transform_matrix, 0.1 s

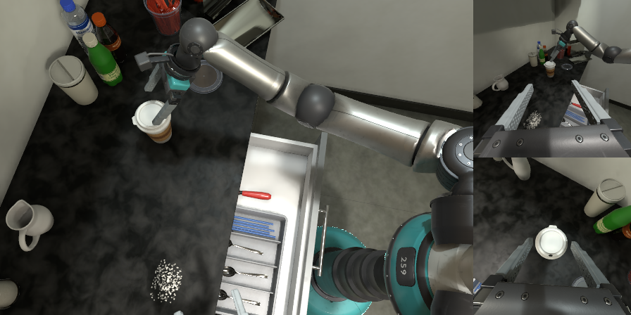R 632 -261 312, 49 25 -84, 46 -89 0, 80. L 405 128 457, 47 -82 -34, -85 -52 6, 80. Camera 383 69 1015, 4 -32 -95, -98 -19 2
right matrix: 0.743 0.457 0.489 0.632 0.384 -0.889 0.248 -0.261 0.548 0.004 -0.836 0.312; gripper: 0.080
left matrix: 0.228 -0.853 0.470 0.405 -0.257 -0.518 -0.816 0.128 0.939 0.065 -0.337 0.457; gripper: 0.080

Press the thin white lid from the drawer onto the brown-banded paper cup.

right matrix: 0.734 0.457 0.502 0.607 0.377 -0.889 0.258 -0.274 0.564 0.000 -0.826 0.338
left matrix: 0.227 -0.853 0.470 0.404 -0.258 -0.518 -0.816 0.128 0.939 0.064 -0.338 0.458
